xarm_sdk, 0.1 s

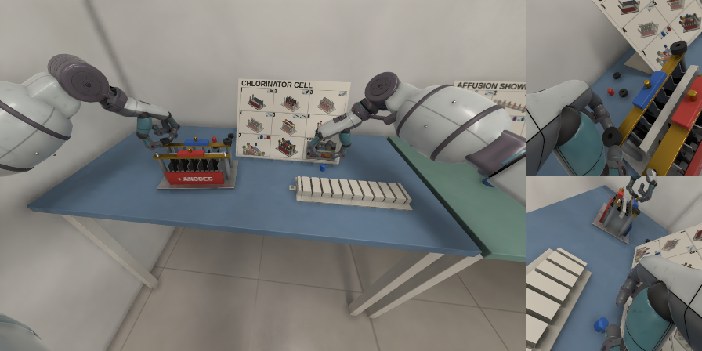R 834 16 56, 1 0 -100, -20 98 0, 19, tips 25 31 133, 25 86 135, 9 54 93. L 625 544 110, 0 0 -100, -100 9 0, 13, tips 25 -34 133, 27 -80 134, 9 -56 86. Camera 255 31 423, 71 28 -65, 37 -93 0
right.set_servo_cartesian([833.7, 15.6, 55.9, -179.8, 0.3, -168.3])
right.set_gripper_position(136)
right.move_thumb(24.5, 30.5, 133.4)
right.move_index(25.3, 85.8, 134.7)
right.move_middle(8.7, 54.3, 92.5)
left.set_servo_cartesian([625.4, 543.6, 110.4, 179.9, 0.0, -94.9])
left.set_gripper_position(92)
left.move_thumb(25.4, -34.4, 132.9)
left.move_index(26.8, -79.7, 134.3)
left.move_middle(8.7, -55.8, 86.4)

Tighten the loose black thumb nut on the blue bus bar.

right.move_thumb(24.6, 30.7, 133.3)
right.move_index(25.0, 85.9, 134.7)
right.move_middle(8.7, 54.7, 92.2)
left.set_servo_cartesian([625.4, 543.4, 110.6, 179.9, 0.0, -94.9])
left.set_gripper_position(0)
left.move_thumb(23.9, -40.8, 131.9)
left.move_index(28.2, -73.3, 132.8)
left.move_middle(8.7, -55.8, 86.5)
